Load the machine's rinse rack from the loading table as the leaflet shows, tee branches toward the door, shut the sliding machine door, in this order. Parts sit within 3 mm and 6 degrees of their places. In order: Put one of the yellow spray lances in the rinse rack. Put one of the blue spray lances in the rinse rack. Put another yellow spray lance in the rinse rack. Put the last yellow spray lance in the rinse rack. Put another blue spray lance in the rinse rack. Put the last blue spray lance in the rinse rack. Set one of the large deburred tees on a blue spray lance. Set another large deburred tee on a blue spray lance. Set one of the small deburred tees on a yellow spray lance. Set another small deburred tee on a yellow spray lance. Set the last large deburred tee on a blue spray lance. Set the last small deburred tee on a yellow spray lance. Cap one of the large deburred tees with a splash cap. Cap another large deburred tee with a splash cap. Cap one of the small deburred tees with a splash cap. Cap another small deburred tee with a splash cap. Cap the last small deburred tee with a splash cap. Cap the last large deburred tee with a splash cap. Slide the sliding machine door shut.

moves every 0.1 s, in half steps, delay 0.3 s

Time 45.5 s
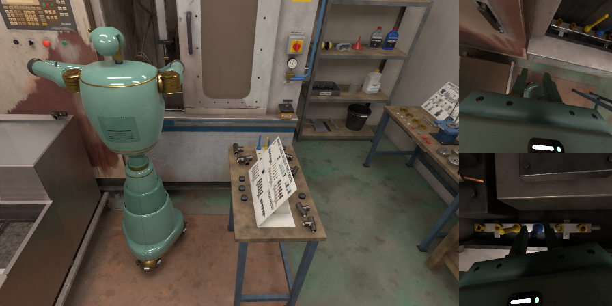C537 R371738745490590542597500525032e422657675 L302710677499591541600500504032e235648631

R505464444
R507474432
R507478426
R505480427
R505482427
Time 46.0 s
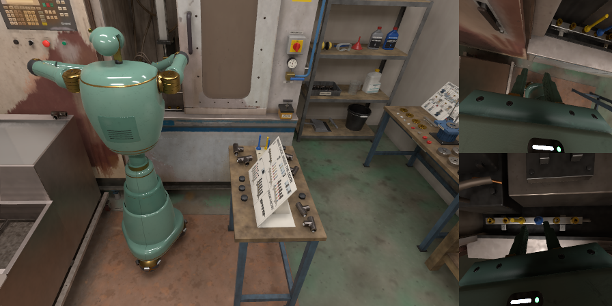C537 R372725739489590542597500525032e430644675 L302710677499591541600500504032e235648631

R503482427
R505480425
R512480426
R517480428
R525482430
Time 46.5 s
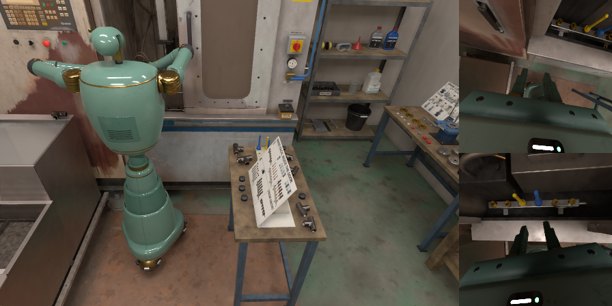C537 R373717718489590542597500525032e438633672 L302710677499591541600500504032e235648631

R532484435498502499500
R537488437
R542488436498502499500
R544488437501502498500
R543490439501504498500
